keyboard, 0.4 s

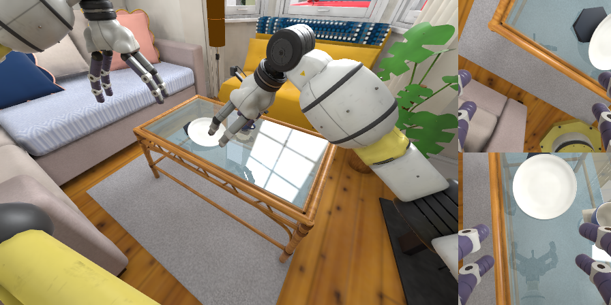R 14 381 564, -37 86 34, 65 -2 76, 145, tips 30 -85 234, 29 85 234, -29 85 234, -29 -85 235. L -380 292 651, 0 100 0, 100 0 -6, 202, tips 29 117 235, 29 -117 234, -29 -117 234, -29 117 234. Camera 974, 0 68 73, 100 0 0

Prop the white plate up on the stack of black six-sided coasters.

R> d19 r25 s38
